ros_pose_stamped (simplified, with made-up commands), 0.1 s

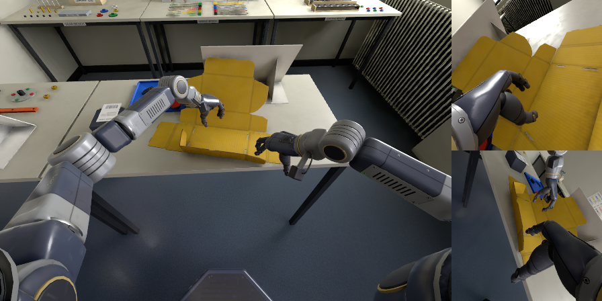R 456 -146 969, 11 -1 -99, 69 72 7, 96, tips 15 -12 123, 23 101 126, 6 106 125, -10 41 66, -22 40 60. L 686 53 933, 5 -5 -100, -68 73 -7, 56, tips 15 -12 124, 24 -83 125, 6 -85 125, -10 -40 66, -21 -39 60. Base. Head 0 52. Camera 110 -1 1462, 62 0 -79, 0 -100 0
right_pose: {position: {x: 0.4556, y: -0.1458, z: 0.9692}, orientation: {x: 0.375, y: 0.926, z: 0.018, w: 0.052}}
right_gripper: {position: 0.0960}
right_thumb: {thumb_x: 0.0153, thumb_y: -0.0121, thumb_z: 0.1231}
right_index: {index_x: 0.0233, index_y: 0.1014, index_z: 0.1257}
right_middle: {middle_x: 0.0061, middle_y: 0.1064, middle_z: 0.1254}
right_ring: {ring_x: -0.0101, ring_y: 0.0405, ring_z: 0.0656}
right_little: {little_x: -0.0216, little_y: 0.0395, little_z: 0.0597}
left_pose: {position: {x: 0.6856, y: 0.0527, z: 0.9330}, orientation: {x: -0.365, y: 0.931, z: -0.033, w: 0.011}}
left_gripper: {position: 0.0564}
left_thumb: {thumb_x: 0.0152, thumb_y: -0.0124, thumb_z: 0.1241}
left_index: {index_x: 0.0238, index_y: -0.0829, index_z: 0.1253}
left_middle: {middle_x: 0.0059, middle_y: -0.0847, middle_z: 0.1252}
left_ring: {ring_x: -0.0097, ring_y: -0.0400, ring_z: 0.0662}
left_little: {little_x: -0.0209, little_y: -0.0389, little_z: 0.0599}
base: {forward: 0.0000, left: 0.0000, turn_left: 0.000}
head: {pan: 0.002, tilt: 0.901}

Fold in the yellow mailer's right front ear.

right_pose: {position: {x: 0.4403, y: -0.1520, z: 0.9516}, orientation: {x: 0.374, y: 0.926, z: 0.014, w: 0.050}}
right_gripper: {position: 0.0958}
right_thumb: {thumb_x: 0.0156, thumb_y: -0.0114, thumb_z: 0.1234}
right_index: {index_x: 0.0233, index_y: 0.1061, index_z: 0.1240}
right_middle: {middle_x: 0.0060, middle_y: 0.1066, middle_z: 0.1248}
right_ring: {ring_x: -0.0101, ring_y: 0.0405, ring_z: 0.0650}
right_little: {little_x: -0.0214, little_y: 0.0395, little_z: 0.0597}
left_pose: {position: {x: 0.6909, y: 0.0466, z: 0.9094}, orientation: {x: -0.364, y: 0.931, z: -0.034, w: 0.015}}
left_gripper: {position: 0.0487}
left_thumb: {thumb_x: 0.0152, thumb_y: -0.0164, thumb_z: 0.1241}
left_index: {index_x: 0.0238, index_y: -0.0779, index_z: 0.1253}
left_middle: {middle_x: 0.0059, middle_y: -0.0797, middle_z: 0.1252}
left_ring: {ring_x: -0.0098, ring_y: -0.0406, ring_z: 0.0658}
left_little: {little_x: -0.0207, little_y: -0.0389, little_z: 0.0601}
head: {pan: 0.004, tilt: 0.898}
